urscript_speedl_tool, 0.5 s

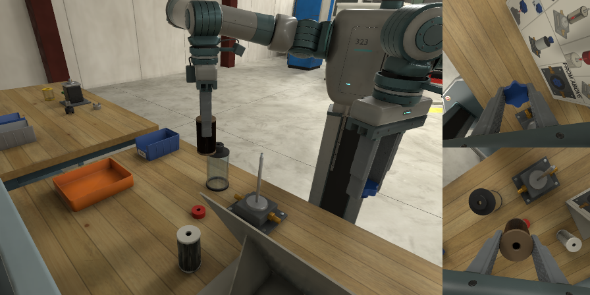R -36 270 637, 1 100 0, 13 0 -99, 53. L 268 276 386, 0 100 0, -90 0 -44, 40. Base. Camera 536, 1 46 89, 100 -2 0

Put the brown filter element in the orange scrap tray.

speedl(in_tool([-0.221, -0.059, 0.076, 0.00, 0.01, 1.20]), a=5) # right
rq_move(169) # right
speedl(in_tool([0.000, 0.000, 0.000, 0.00, 0.00, 0.00]), a=5) # left
rq_move(194) # left
set_base([0.000, 0.000, 0.000])
